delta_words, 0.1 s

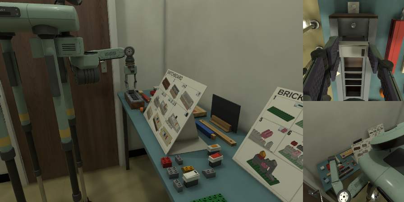R -151 322 1295, 0 100 0, 95 0 30, 44. Base. Camera 1184, 0 32 95, 100 1 0

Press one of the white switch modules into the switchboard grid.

R left 1 down 16 tipaway 0 close 14 B500500500
